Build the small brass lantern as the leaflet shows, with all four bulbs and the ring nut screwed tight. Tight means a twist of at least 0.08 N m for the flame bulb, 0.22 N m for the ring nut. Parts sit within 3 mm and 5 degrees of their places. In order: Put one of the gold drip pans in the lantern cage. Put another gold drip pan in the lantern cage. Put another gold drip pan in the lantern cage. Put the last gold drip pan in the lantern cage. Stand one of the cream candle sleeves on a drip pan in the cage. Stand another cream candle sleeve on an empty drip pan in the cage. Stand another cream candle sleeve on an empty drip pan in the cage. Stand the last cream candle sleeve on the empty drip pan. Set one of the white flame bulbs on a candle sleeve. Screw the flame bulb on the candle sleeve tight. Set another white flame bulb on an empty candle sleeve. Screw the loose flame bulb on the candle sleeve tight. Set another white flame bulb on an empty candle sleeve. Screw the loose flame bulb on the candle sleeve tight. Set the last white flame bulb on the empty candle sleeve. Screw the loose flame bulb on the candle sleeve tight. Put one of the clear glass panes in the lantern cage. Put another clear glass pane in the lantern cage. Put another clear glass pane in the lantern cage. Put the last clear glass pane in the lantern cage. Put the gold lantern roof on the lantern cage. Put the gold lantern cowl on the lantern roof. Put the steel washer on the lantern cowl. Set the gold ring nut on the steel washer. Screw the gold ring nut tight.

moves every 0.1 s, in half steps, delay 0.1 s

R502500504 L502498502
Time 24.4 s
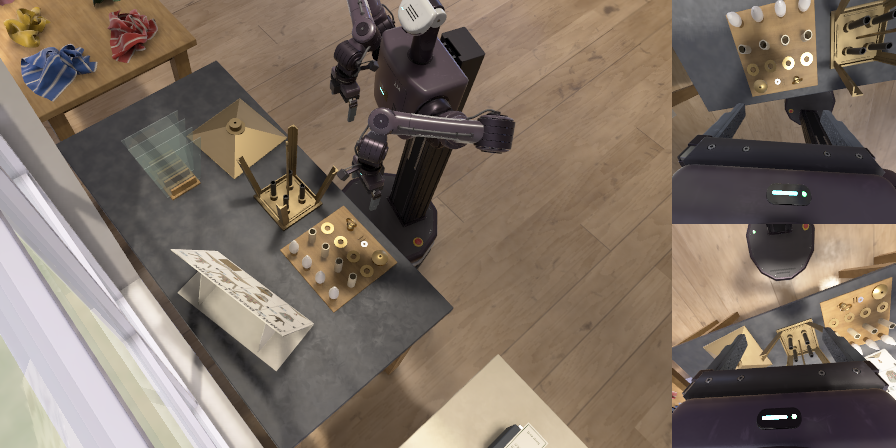C561 R529841545500600500541500409110e526763625 L544847469500600500459500591110e621773471

R502496502 L502496504
R502488502e500490498 L502488504e496488500
R502478504e498478498 L502476502e496476500
R502468504e498468498 L502468502e496466500
R502460504e500462498 L502460504e496462500
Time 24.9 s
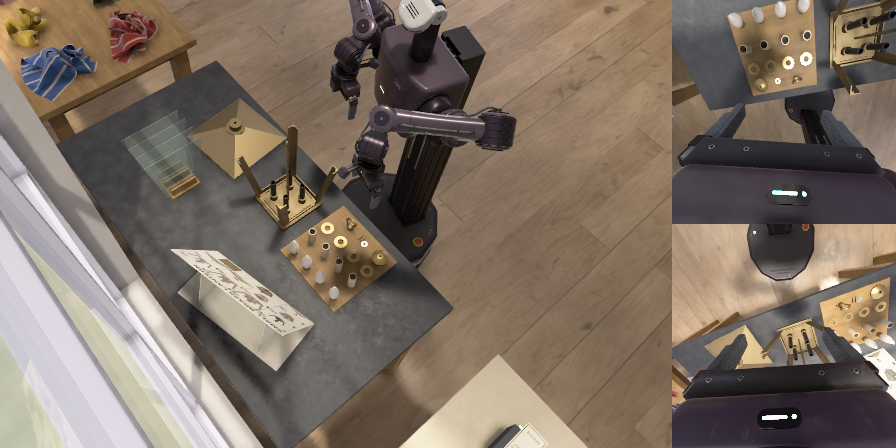C561 R529836545500600500541500409110e526759625 L544843469500600500459500591110e621769471

R502452502e504458498 L502450504e496456502
R500450502e504458498 L502450504e496456504
R500456504e500460498 L502456504e496458502
R502458504e500460498 L500456502e496458502
R502460504e498460498 L500460502e496460500
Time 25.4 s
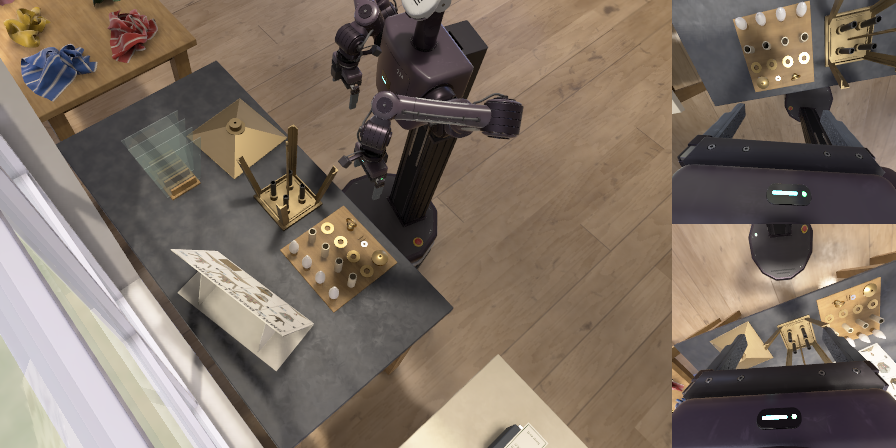C561 R529823545500600500541500409110e527747625 L544830469500600500459500591110e621757472

R502460502e498460498 L502460502e496460500
R502460502e500460498 L502458504e496460500
R502460504e500460498 L502460504e496460500
R502460504e498460498 L502460504e496460500
R502458504e498460498 L502456502e496458500
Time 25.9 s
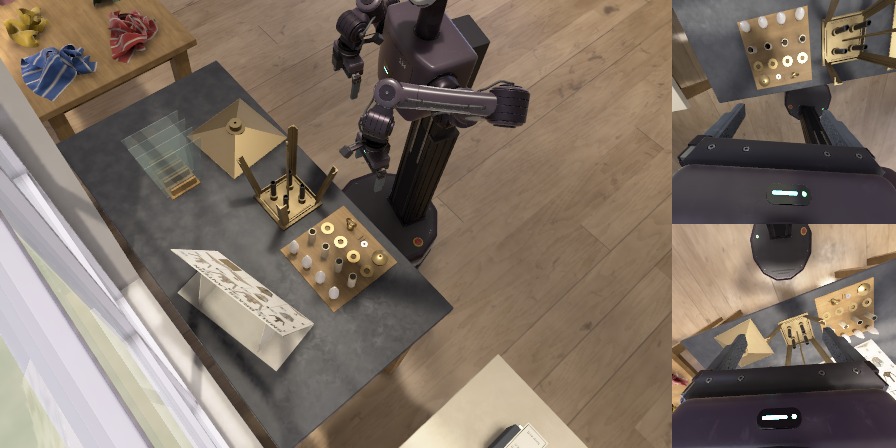C561 R529812545500600500541500409110e527736625 L544819469500600500459500591110e621746472

R502460504e498460498 L502458502e496460500
R502462504e498460498 L502460504e496460500
R502460502e498460498 L502460504e496460500
R502460502e498460498 L502460504e496460500
R502460504e500460498 L502458504e496460500
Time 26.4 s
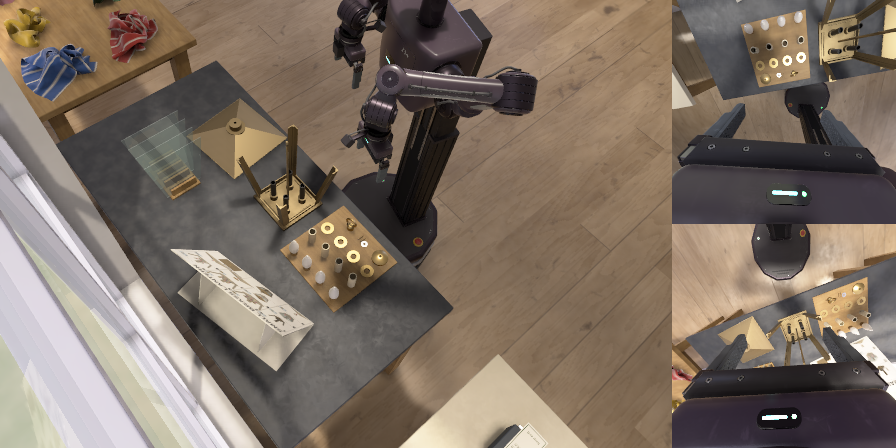C561 R529801545500600500541500409110e527724625 L544808469500600500459500591110e621734472

R502460504e500460498 L502458502e496458500
R502458504e498460498 L502458502e494458499
R502458504e498460498 L500458504e494458499
R502460504e498460498 L500460504e494460499
R502468504e494462495 L502468504e496462496
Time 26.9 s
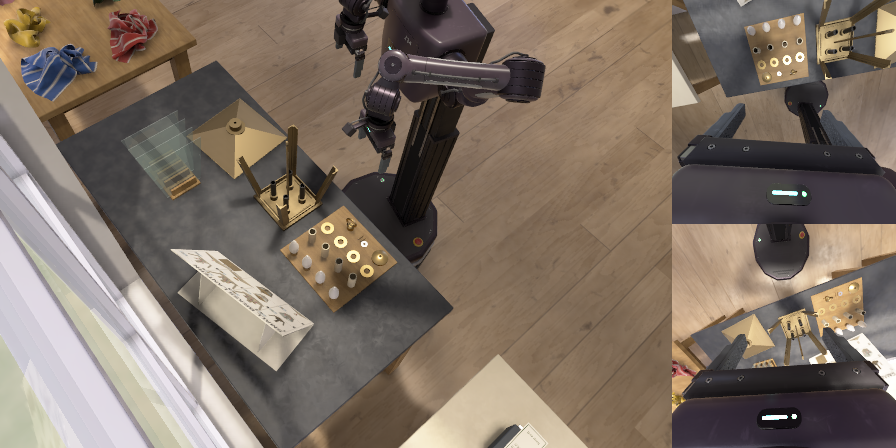C561 R529790545500600500541500409110e527713625 L544796469500600500459500591110e621723472

R502480502e492472495 L502478504e497472494
R502490502e496486498 Le496486498
hold
hold
hold
L501508492496504502500
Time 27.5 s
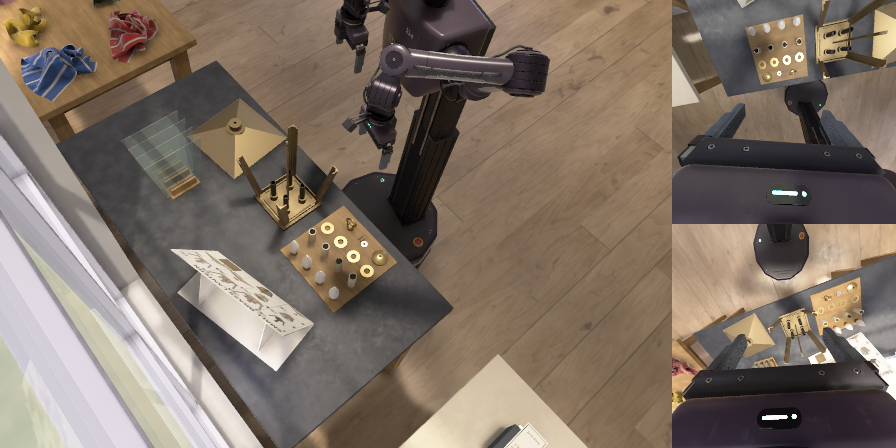C561 R529787545500600500541500409110e526709625 L544794469500600500459500591110e621719471

R502498504 L500526476490508503500
L498546460483510506500
L495560445481514510500
L494570435477518512500
L493574431475520514500
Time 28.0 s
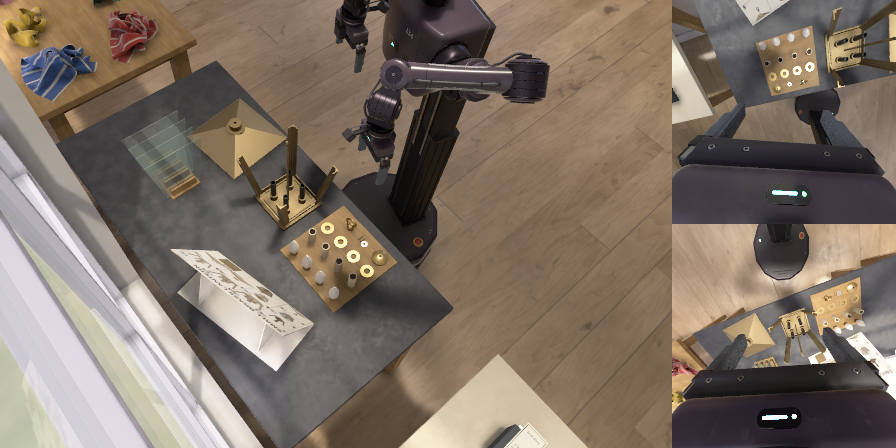C561 R529787545500600500541500409110e526709625 L543806458494599488468510594110e622725466

L493574431475520514500
L492572435475518514500
L492566441477516512500
L493556449481516510500
L494544459483512510500
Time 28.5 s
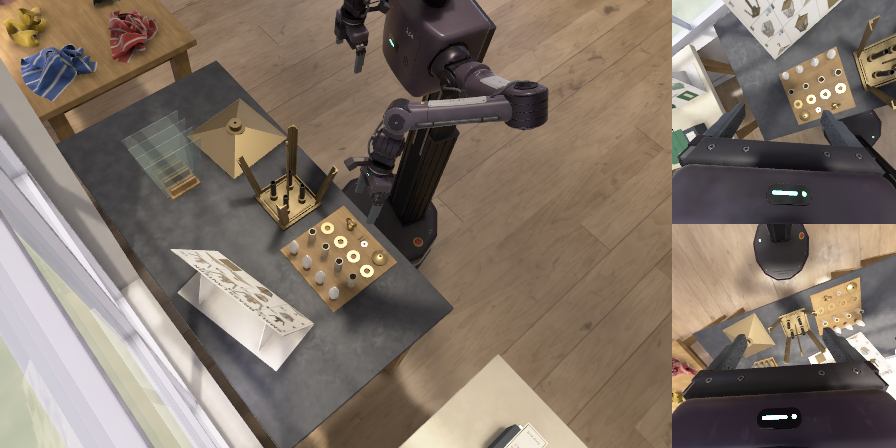C561 R529787545500600500541500409110e526709625 L541826439479593469482528594110e625735458

L497534468487510509500
L500520480491506507500
L499510490
L500504498498502502500
hold
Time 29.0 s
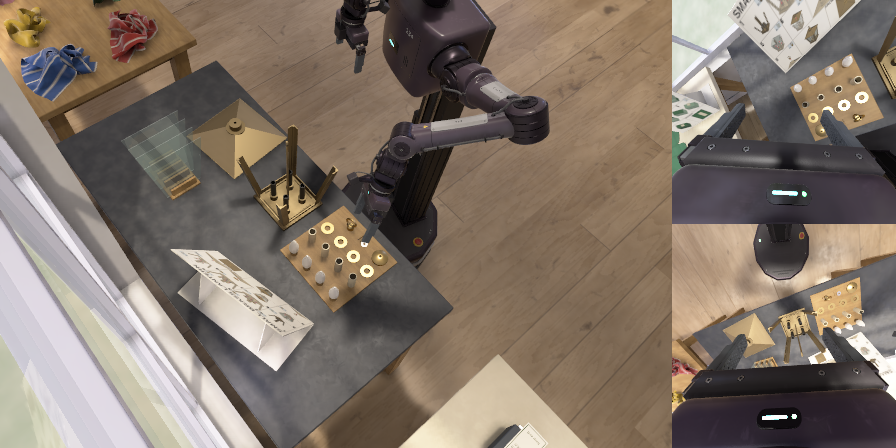C561 R529787545500600500541500409110e526709625 L540834432472588463486534593110e627740455

hold
hold
hold
hold
L502496504
L503496506
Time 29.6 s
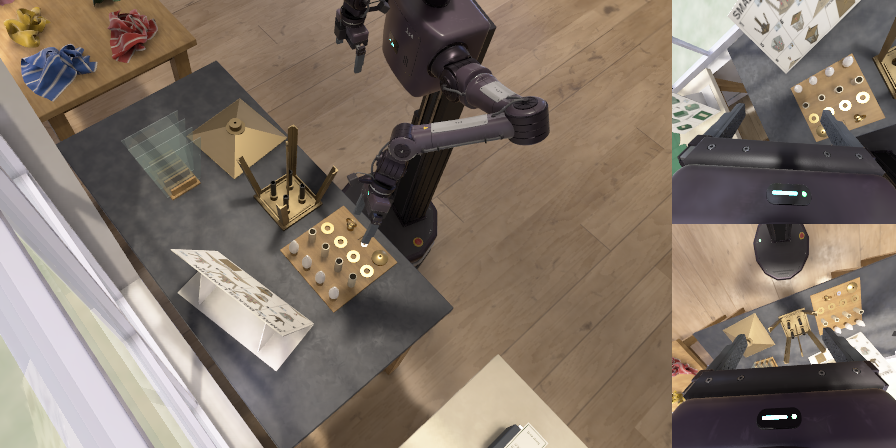C561 R529787545500600500541500409110e526709625 L539833432471588463487535593110e627740455

L504496504
hold
hold
hold
B501503503
B501510508
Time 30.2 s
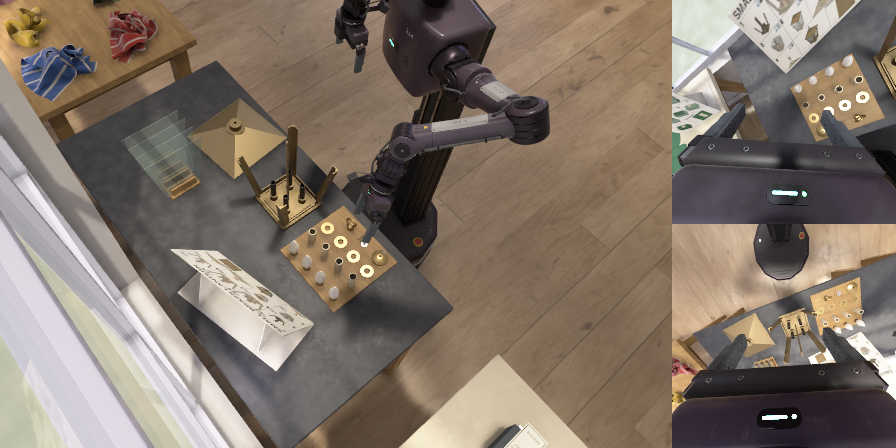C561 R529787545500600500542500409110e526709624 L540833432471588463487535593110e628740455

B502518514
B504526519
L507502493 B505532525
B505538530
B505543534
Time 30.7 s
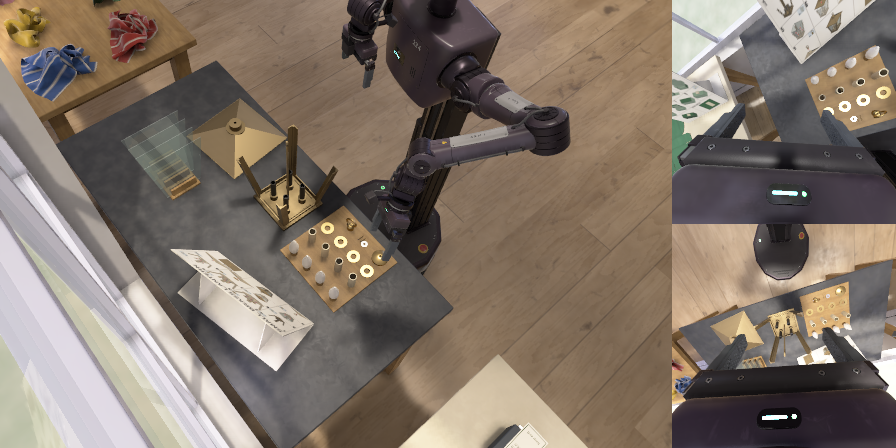C561 R536787524500600500549500413110e527709603 L557833413475588460479535591110e642740443

B505548536
B506551539
B506552541
B506553542
B506553541
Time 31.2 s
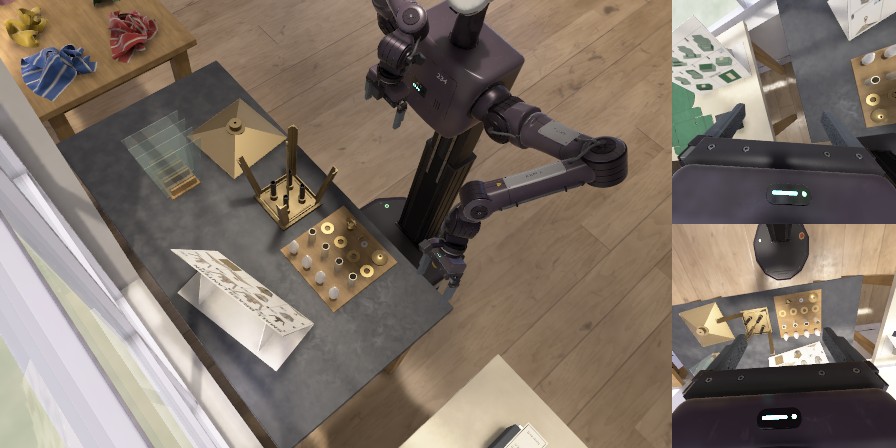C561 R555787488500600500562500421110e533709565 L593833381481588457465535587110e672740425

B506552540
B505550538
B505546536
B505541532
B505536528
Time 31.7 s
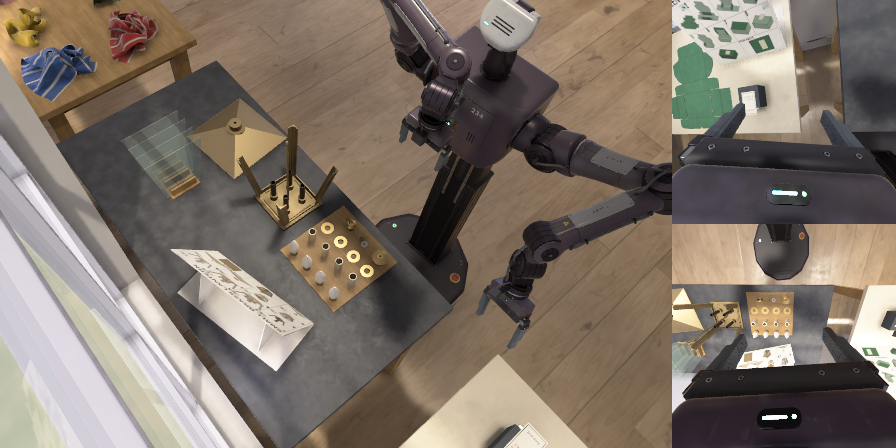C561 R578787457500600500573501431110e545709531 L630833357487588455453534581110e702740412

B504530523
B503523518
B502516513
B501508507
hold
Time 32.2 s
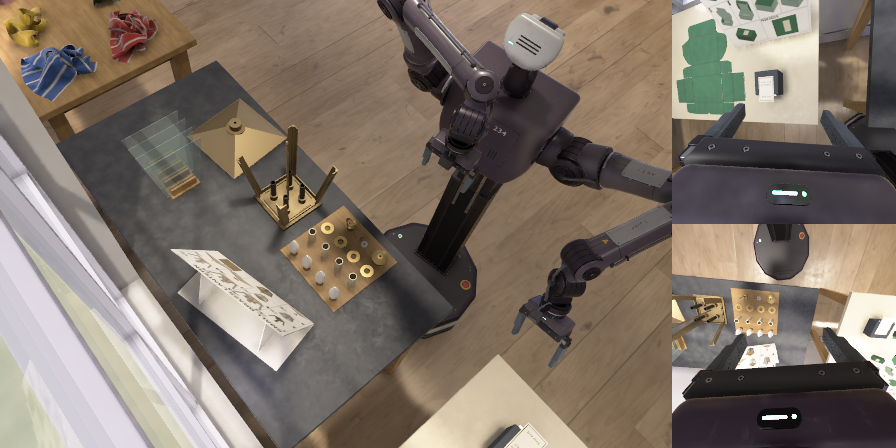C561 R589787445500600500577501436110e551709517 L648833348490588454448534578110e716740407

hold
hold
hold
hold
hold
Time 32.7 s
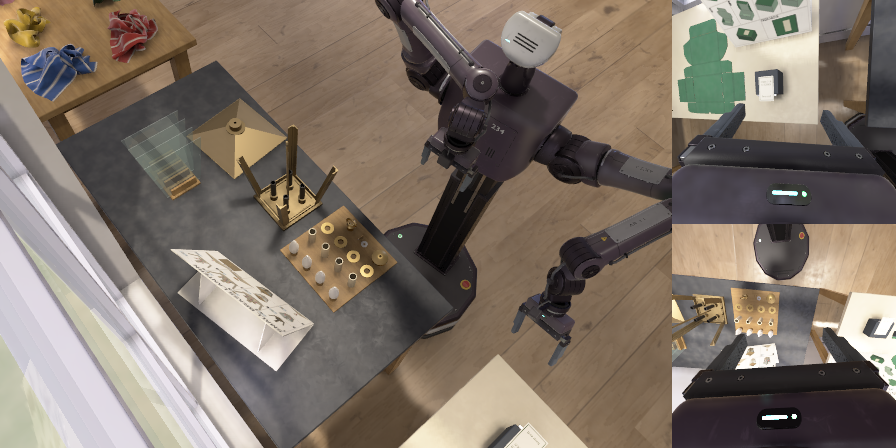C561 R588787446500600500577500436110e552709516 L647833349490588454448535578110e716740407

hold
hold
hold
hold
R494518503500504498460
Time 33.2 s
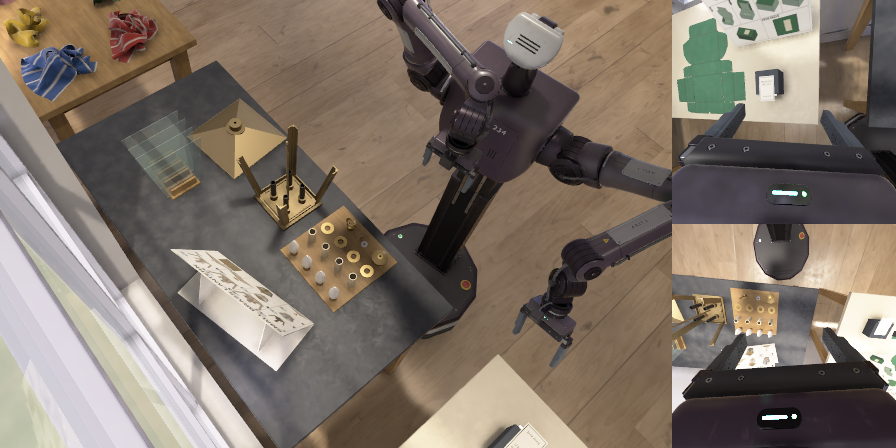C561 R589787446500600500577500436110e551709516 L647833349490588454448535578110e716740407

R490542501502510498460
R482568500504516496460
R474588501505522494500
R468600503505526492460
R468604503505528492470
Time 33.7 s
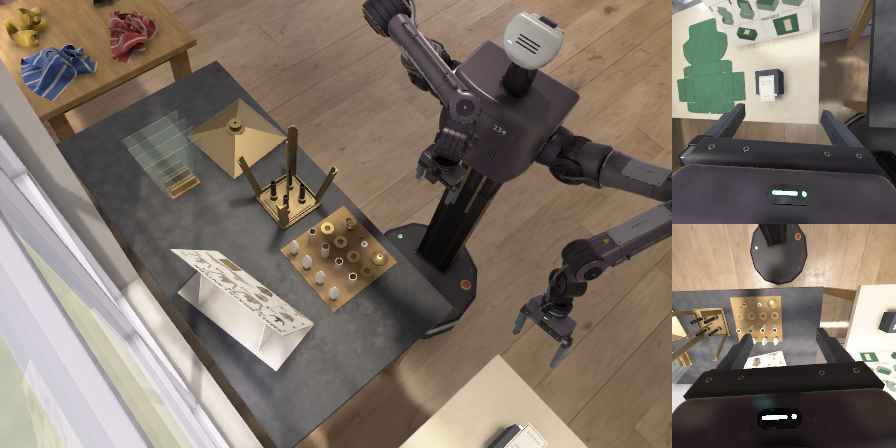C561 R583807445505600504564500423077e541717508 L647833348490588454448535578110e716740407

R468606503505528492500
R468606501505526492500
R468606501505526492500e463554466
R468604499503528492500e467556471
R468604499501528492500
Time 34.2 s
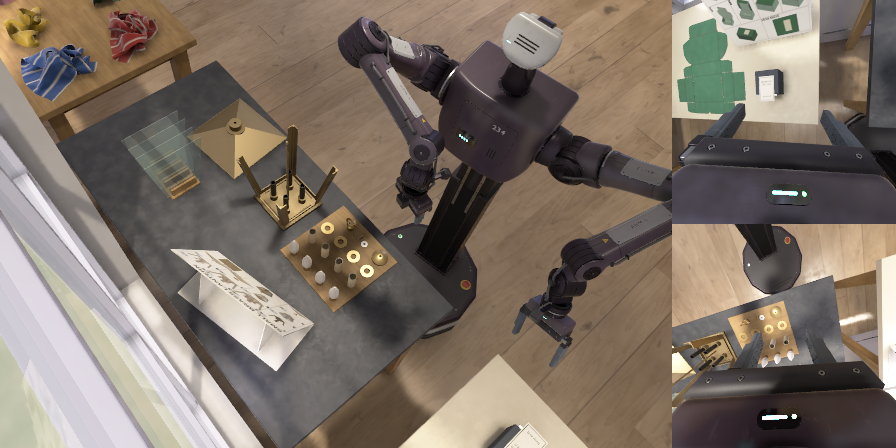C561 R574838444514599507542501409061e530733498 L647833348490588454448535578110e716740408

R468606499501526494500
R466606499501526494500
R468606499501526494500
R470606497501528494500
R470606497499528494500e470594495
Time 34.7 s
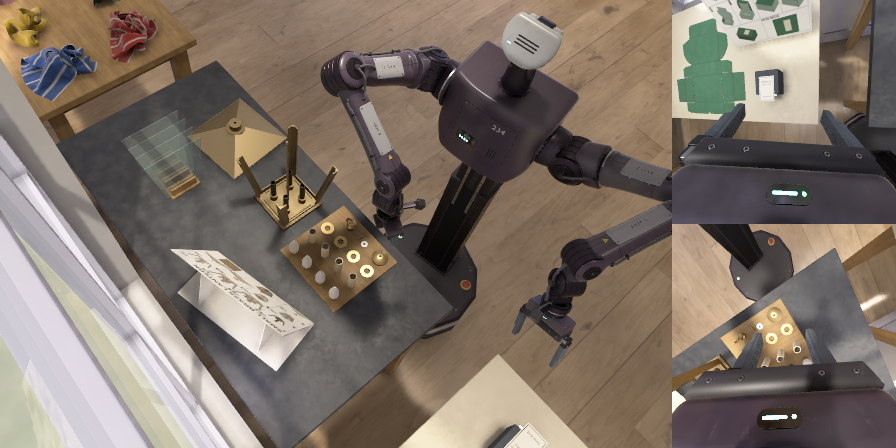C561 R565868443522597504517501401061e522753492 L647833349490588454448535578110e716740408

R470606497499528494500e469604507
R470608497499530494500e479602508
R470608497498532496500e489596507
R474606497498532496500e498586504
R480598498498528496500e506572497
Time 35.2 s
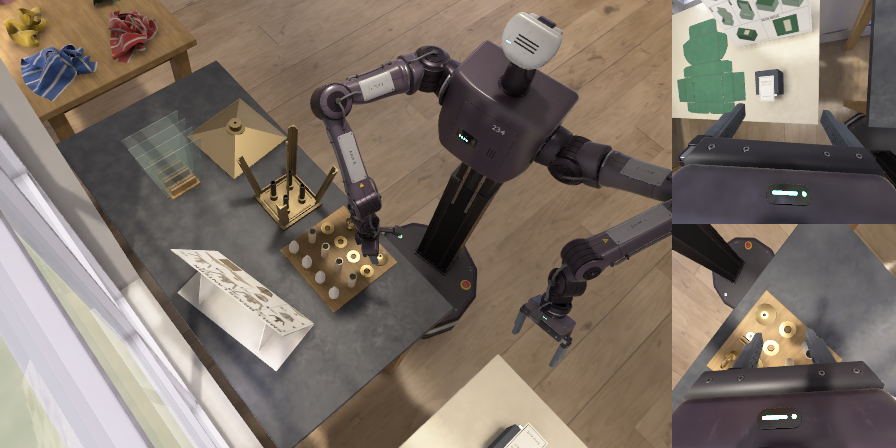C561 R557899441528596497487501401061e517780494 L647833349490588454448535578110e716740408

R484586496498522498500e511564495
R490570497496514500500
R496556502498508500500
R500536502
R500520502
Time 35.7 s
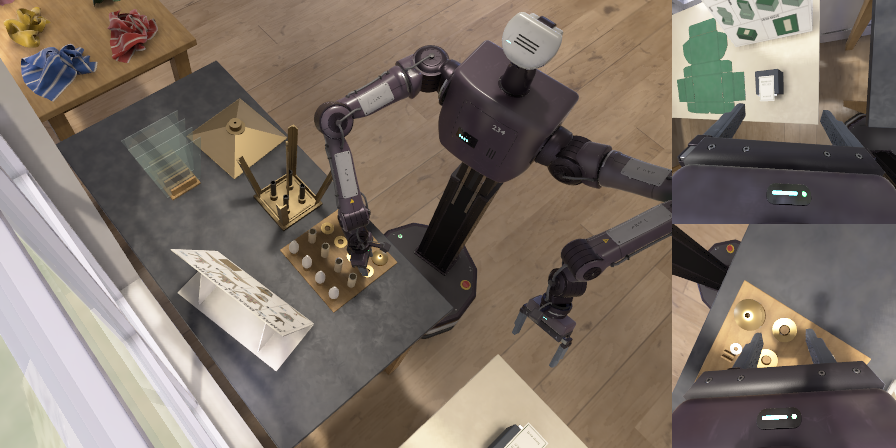C561 R555918441528596493475500403061e520793493 L647833348490588454448535578110e716740408

R500508502498500500500
hold
hold
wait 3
R500496504
hold
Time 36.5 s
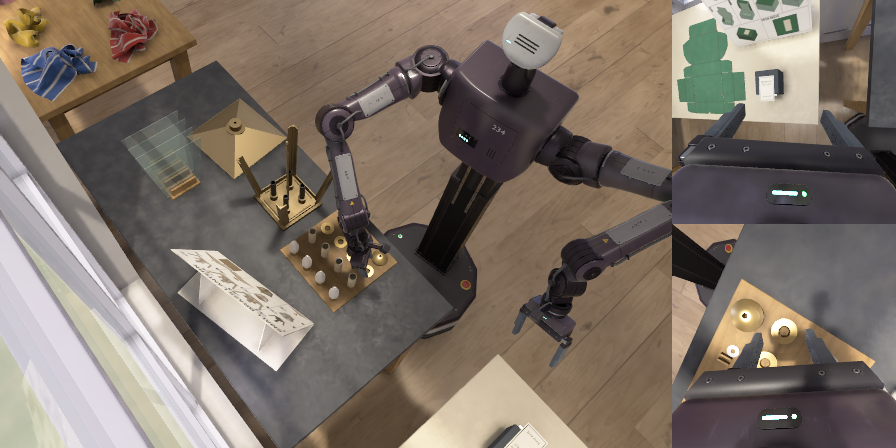C561 R555919440528596492475500403061e520794493 L647833348490588454448535578110e716740408

hold
hold
R500514502
R500530502
R502538502
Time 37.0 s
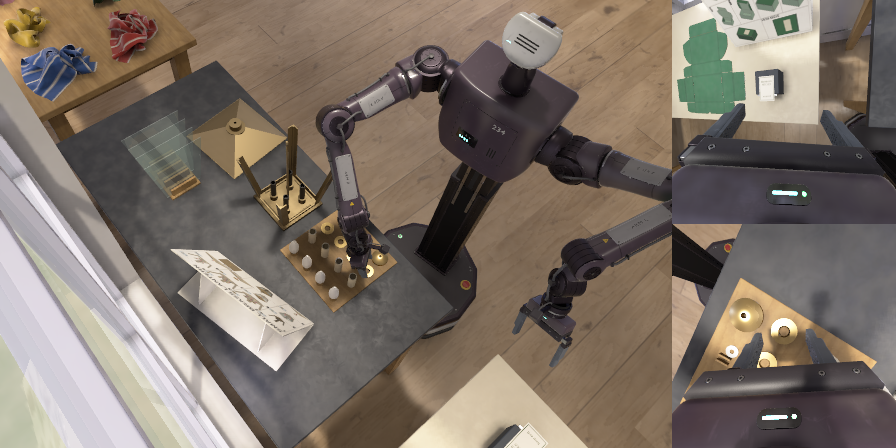C561 R555922441528596493475500403061e521796492 L647833349490588454448535578110e716740408

R500536500
R500526502
R500516504500500500460
R500508504500500500460
R500502504500500500460
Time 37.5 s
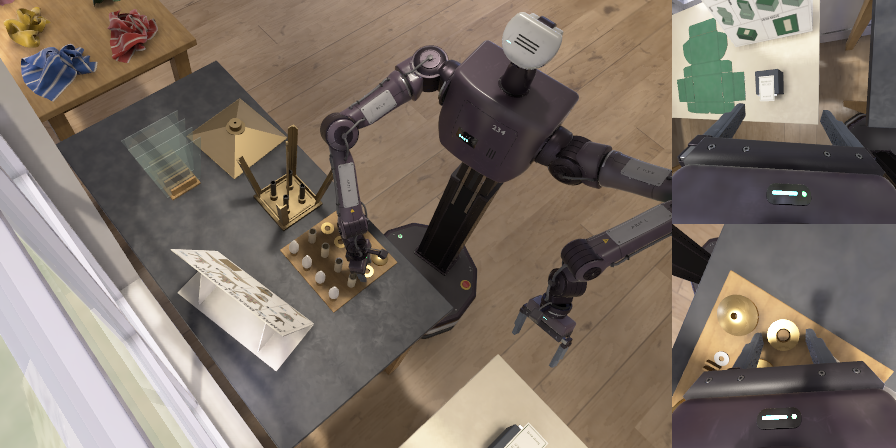C561 R555929440529596493475500403061e524801490 L647833348490588454448535578110e716740408

R500500502
R500500502500500500460
R500500502500500500490
R500500502500500500490
R500500502500500500490
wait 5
R500478502
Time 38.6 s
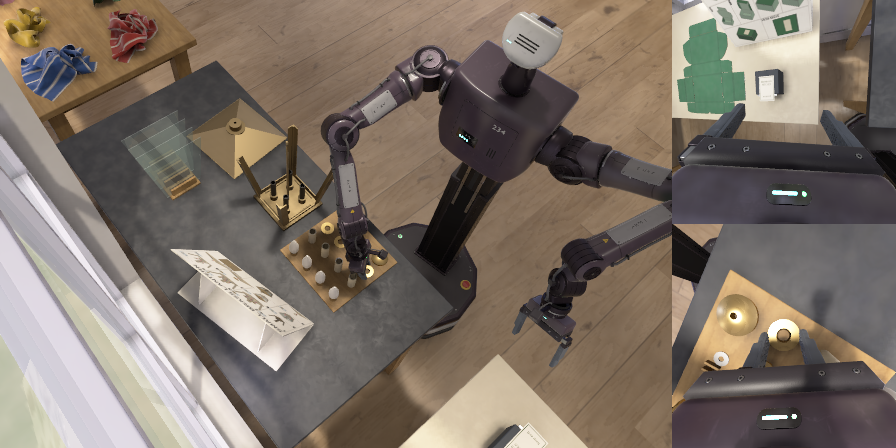C561 R555929440529596493475500403043e524802490 L647833349490588454448535578110e716740407

R498456504
R487436509500506500500
R474422516500510500500
R455412526500516500500e460448560
R443408530500520498500e460450578
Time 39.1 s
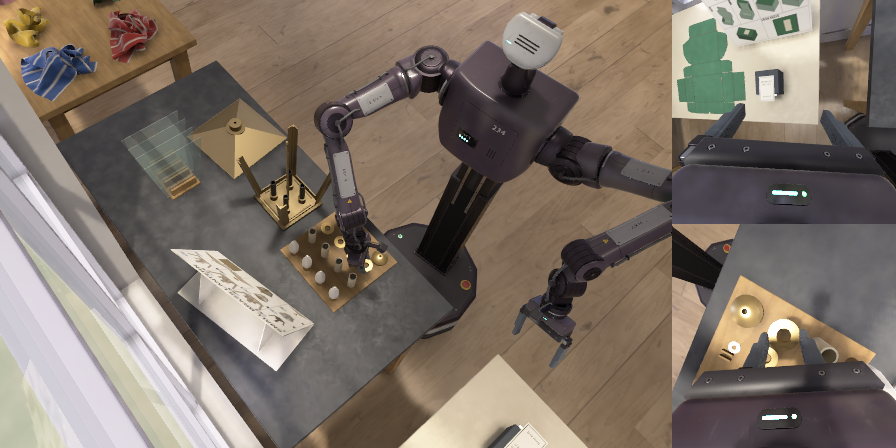C561 R550913442528596491470500405043e515789500 L647833348490588454448535578110e716740408

R434408534500520498500e468450581
R428412535500522500500e476450578
R424418537500522500500
R422422538500522498500
R419428542500522498500e498480582
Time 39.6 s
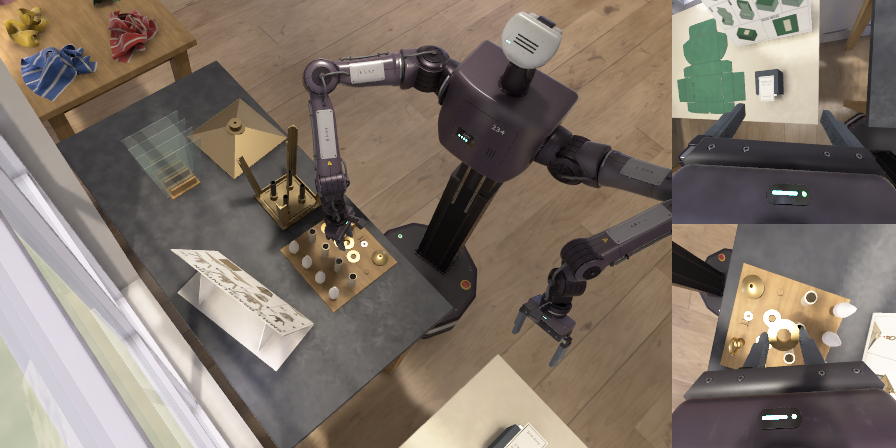C561 R531889451525596485451500413043e509775524 L647833349490588454448535578110e716740408

R415434546502520500500e501484574
R411440549502520500500
R408446551500520500500
R408456555500520500500
R408466559500520500500
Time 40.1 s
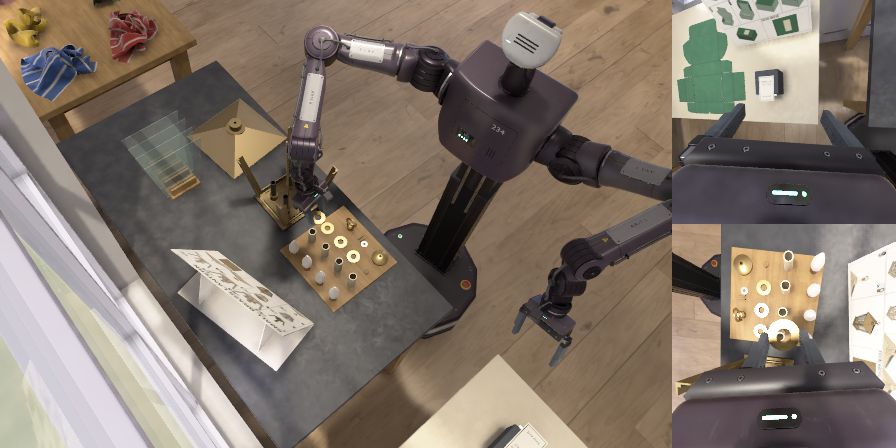C561 R506872464522595480434500425043e511771544 L647833349490588454448535578110e716740408

R407474563500520500500
R409484569500522500500
R410496575502522500500
R416508580502524500500
R427522583500528500500
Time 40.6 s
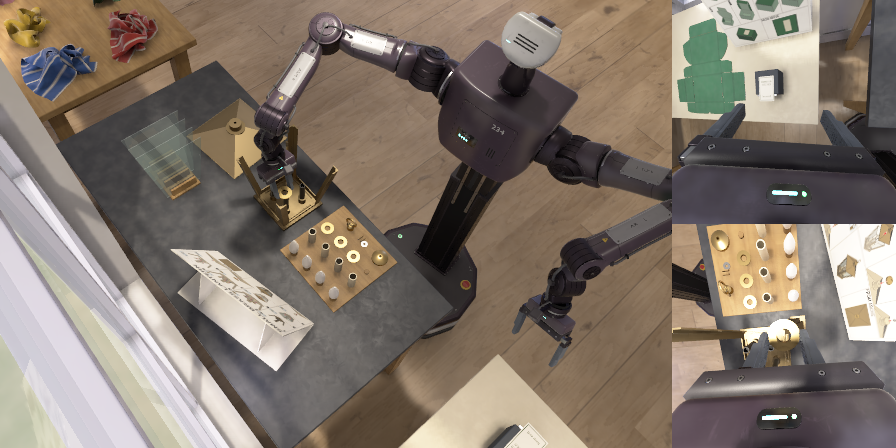C561 R480868483519595476420501440043e513773553 L647833349490588454448535578110e716740408

R437538586500530502500
R459556586502534502500
R482568583500536502500
R505576567500536502500
R525576547500532502500
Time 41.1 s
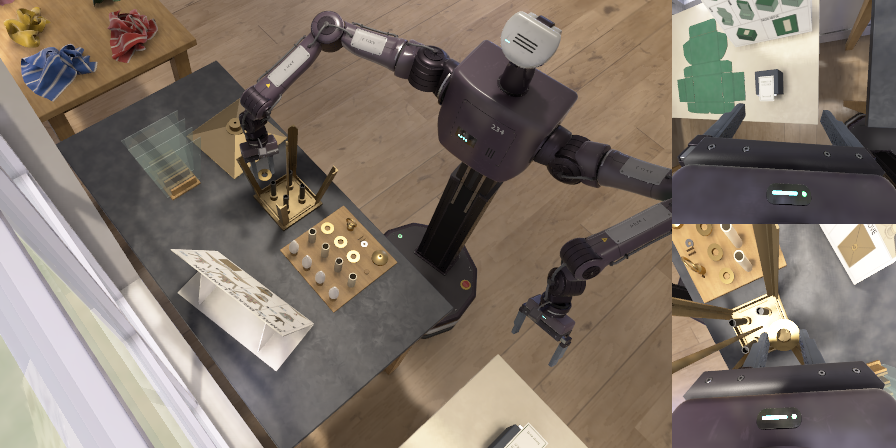C561 R467882506510595472405501468043e517778561 L647833349490588454448535578110e716740408

R529568527500522502500
R525554513500512502500
R516536504500506500500
R506522501
R502510500
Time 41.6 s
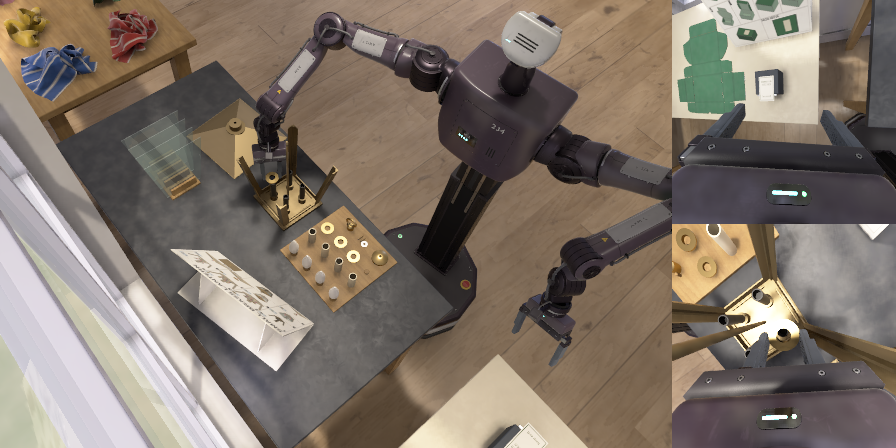C561 R472898512505596471401500483043e518781562 L647833349490588454448535578110e716740407

hold
hold
hold
hold
R504498498
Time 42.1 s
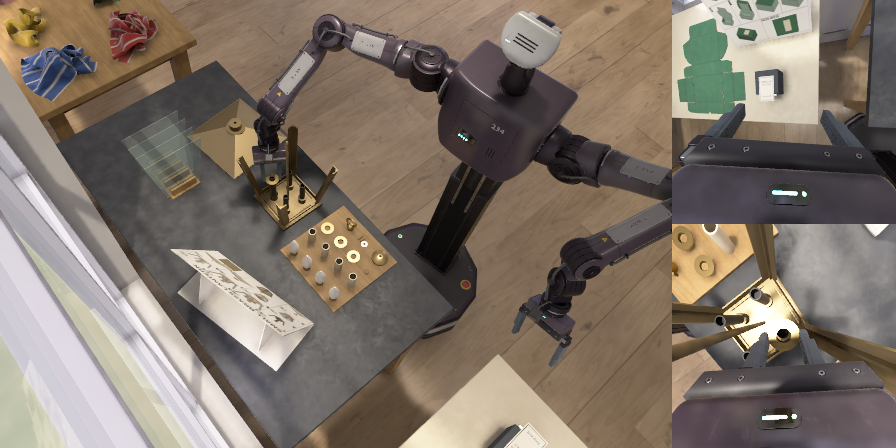C561 R472899512505595471401500483043e518781562 L647833349490588454448535578110e716740407

hold
R504496498
hold
hold
hold
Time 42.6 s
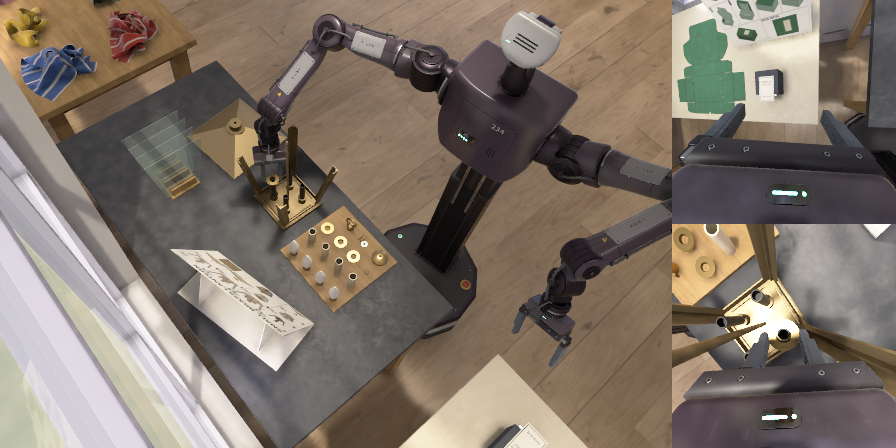C561 R473899511505595471401500483043e518781562 L647833349490588454448535578110e716740407

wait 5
R502500502
R504504502
R504506502
R504506502
R502508502
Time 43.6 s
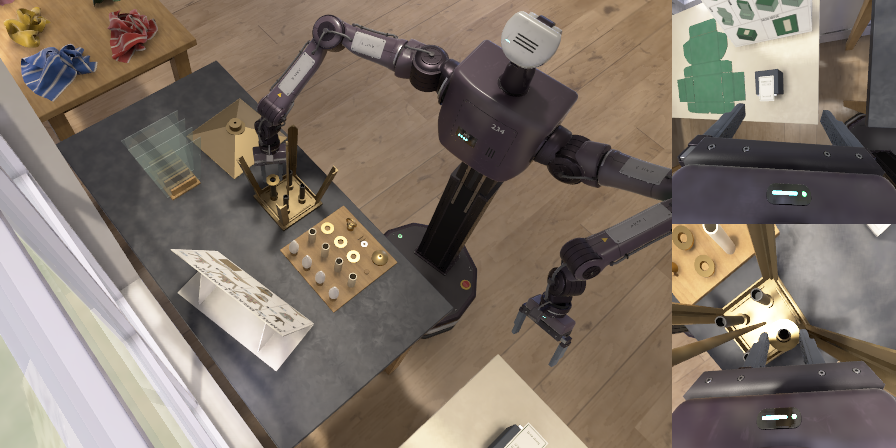C561 R473900511505596471401500483043e517781561 L647833349490588454448535578110e716740407

R502508500
R504508500
R504508500
R502508500
R502508500
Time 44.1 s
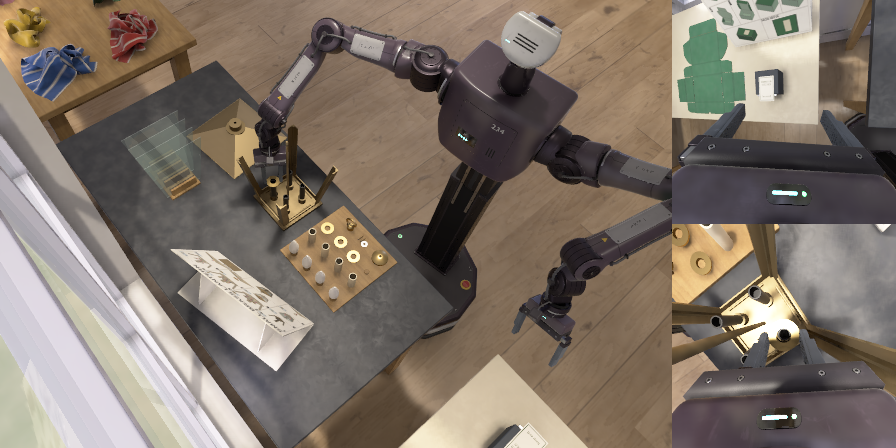C561 R473903511505595471401500483043e517783560 L647833349490588454448535578110e716740407

R502508502
R502508502
R502506500
hold
hold
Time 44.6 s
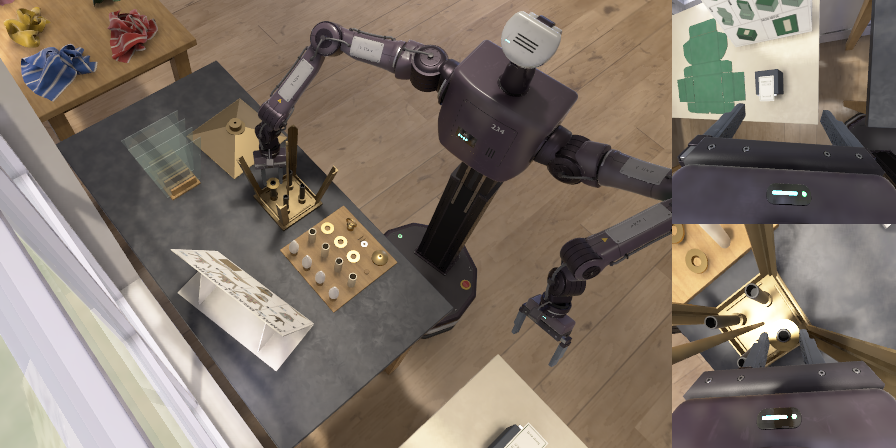C561 R473906511505595471401500483043e516783558 L647833349490588454448535578110e716740407

hold
R502512500
R502528500
R502538500
R502542500
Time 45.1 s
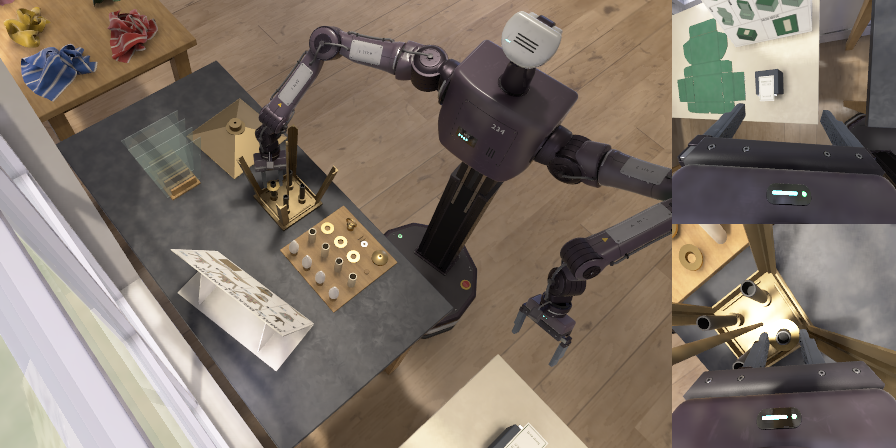C561 R473911511506596471401501483043e515786555 L647833349490588454448535578110e716740407

R502540500
R502536502
R504526502
R504514500500500502514
R502506500500500502512
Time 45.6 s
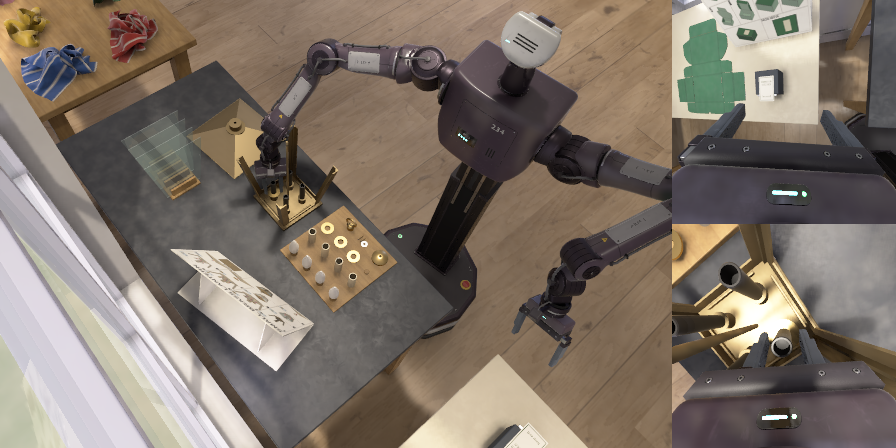C561 R473920512505596471401500483043e514792550 L647833349490588454448535578110e716740407

hold
hold
hold
hold
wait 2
R502478500
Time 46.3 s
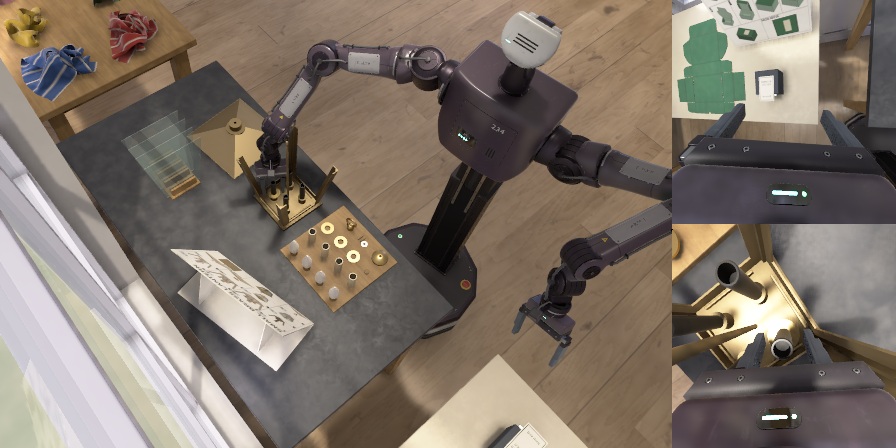C561 R473921512505596471401500483055e514793549 L647833349490588454448535578110e716740407

R502454500
R502434500e508468539
R502426500e512470543
R500432500
R492440495502498500507
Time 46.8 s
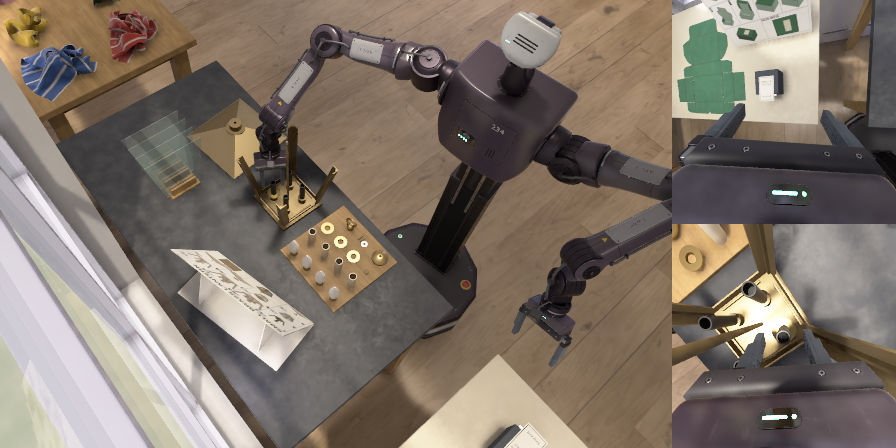C561 R473904511504596471401499483055e517784560 L647833349490588454448535578110e716740408

R478434484504492500500
R467420467506488501500
R471412449506484501500
R482410434508480501500
R506418422510480503500
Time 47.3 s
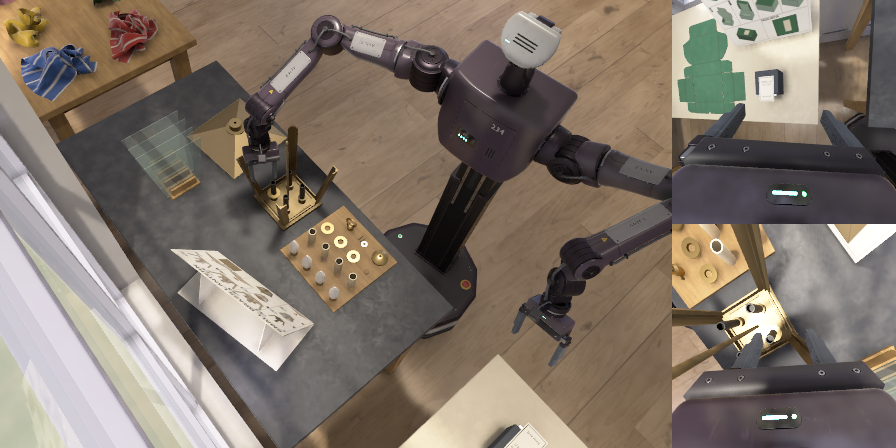C561 R466883501507597476404500471062e515779557 L647833349490588454448535578110e716740407

R527428412510480503500
R549444410510480503500
R563458410510480503500e483480448
R575474415510482503500
R582490420512482505500
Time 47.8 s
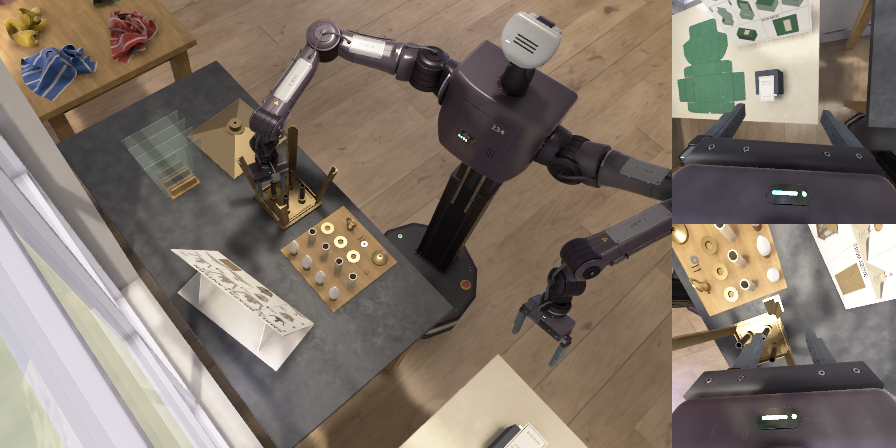C561 R479869476507599487412500453062e511774545 L647833349490588454448535578110e716740408

R590506427511484507500
R593516433511486507500
R596528443511486507500
R599540454511486509500
R598552466511488509500e500516416
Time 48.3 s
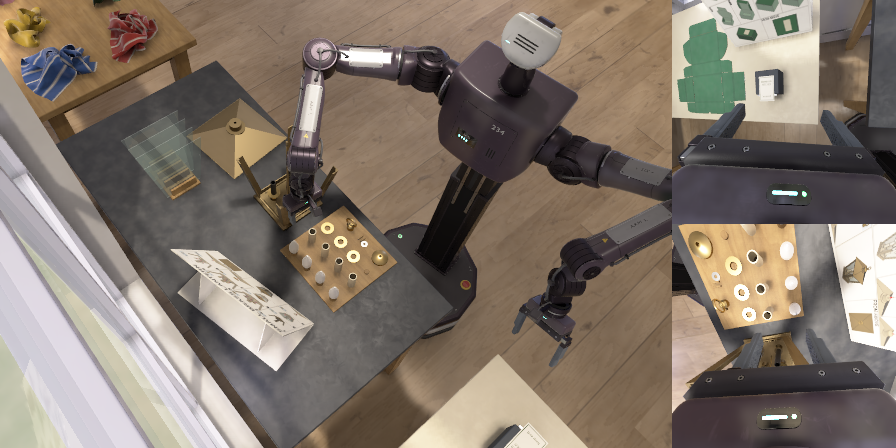C561 R505875458500600499419500441062e509776527 L647833349490588454448535578110e716740408

R595560475511492509500
R594566483509494509500
R591572491509494507500
R585578496509496507500
R580582502507498507500
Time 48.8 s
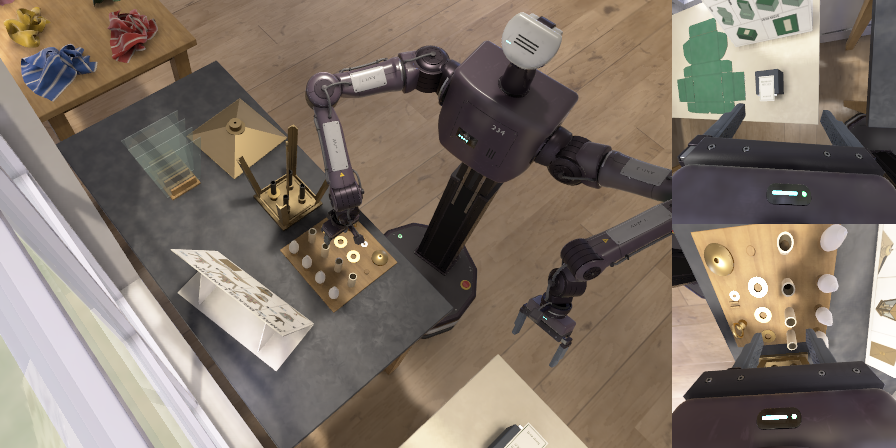C561 R531895453492599510423500436062e513786504 L647833349490588454448535578110e716740408

R570582505506500505500
R556578506504500502500
R536568506502500502500
R516556504
R506540503
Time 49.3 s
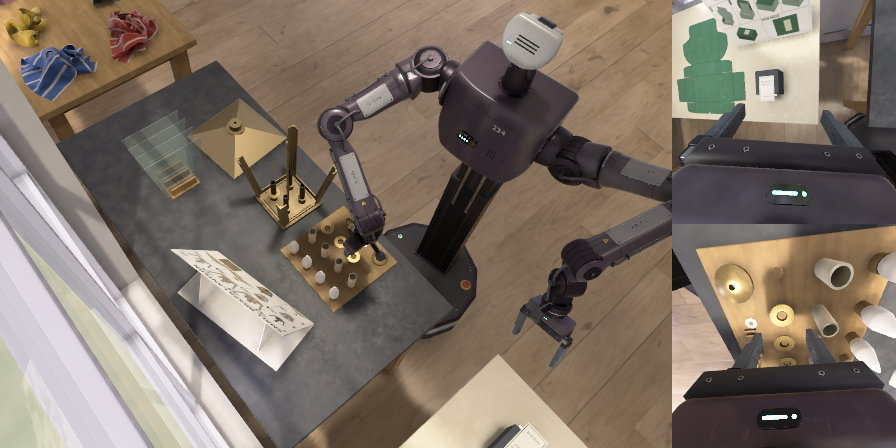C561 R544915454488598514423500436062e521800493 L647833348490588454448535578110e716740408

R502524504
R500510502
hold
hold
hold
hold
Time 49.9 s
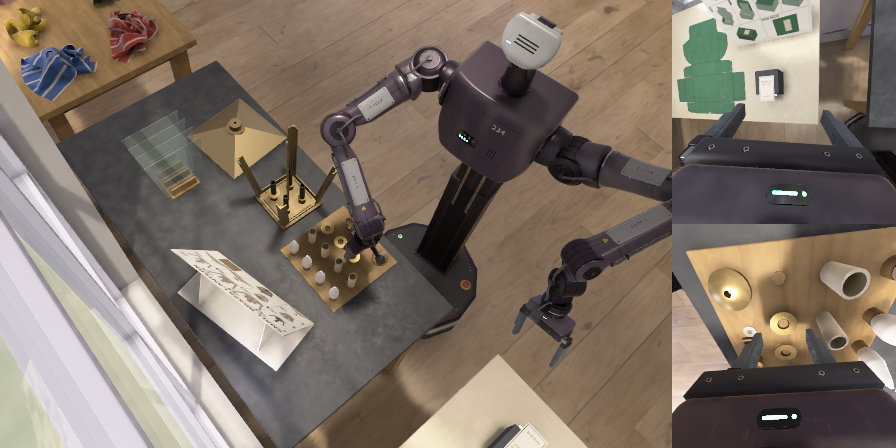C561 R544919454489598513423500436062e522802493 L647833348490588454448535578110e716740408

hold
R497500506
hold
R498500504
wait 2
R502514504
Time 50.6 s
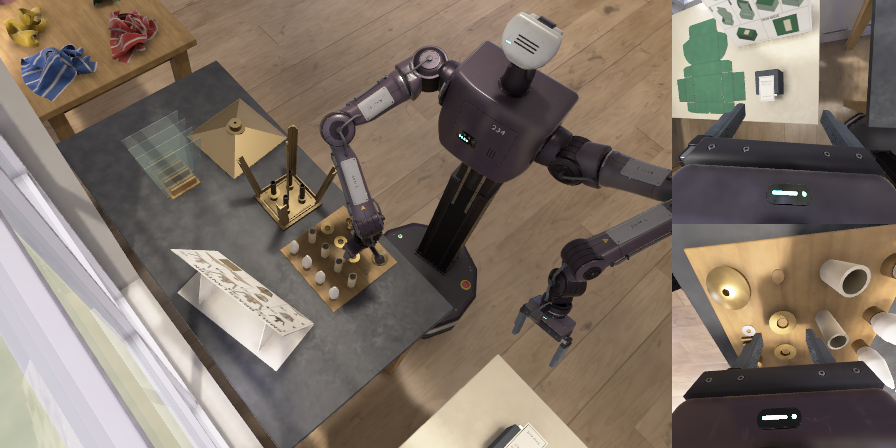C561 R544919454489598513423500436062e522802493 L647833349490588454448535578110e716740408

R502528504
R502534502
R500532500
R500526504
R500516504500500500460
